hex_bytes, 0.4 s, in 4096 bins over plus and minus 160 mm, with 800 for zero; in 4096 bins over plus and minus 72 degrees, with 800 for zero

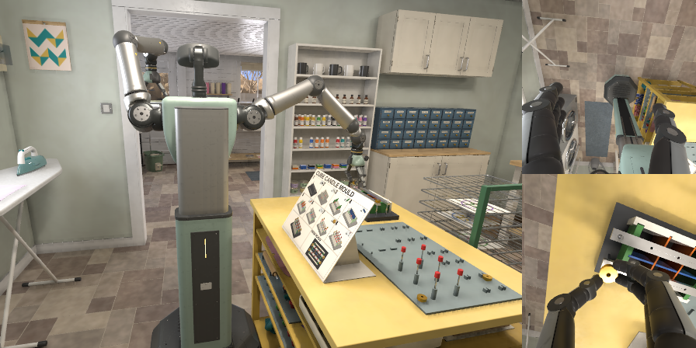R 510 463 1602, 0 100 -1, 60 -1 -80, 16, tips 0 -18 145, 23 15 146, 0 16 146, -23 85 143. L -594 71 1767, 0 100 0, 97 0 24, 126, tips 0 76 145, 23 -74 147, 0 -74 147, -23 -74 147. Base. Camera 1432, 1 26 96, 100 -3 0

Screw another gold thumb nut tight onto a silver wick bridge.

7FE80787D800800800FEA800800800800800800800800800800800800800800800800800800000800800800800800800800800800800800800800800800
